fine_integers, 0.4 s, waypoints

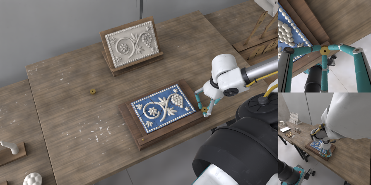R 231 -467 71, 0 0 -100, -99 -15 0, 22, tips 0 -17 199, 15 9 199, -15 9 199. Base. Camera 51 97 997, 40 -37 -84, -68 -73 0
23139,-46722,7134,-23823,20419,13,2192,0,-1732,19889,1519,880,19907,-1490,861,19885,0,0,0

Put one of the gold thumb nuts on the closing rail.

23070,-46623,6886,-23824,20422,11,702,0,-826,19636,261,133,19417,-311,343,19491,-8,6,-1
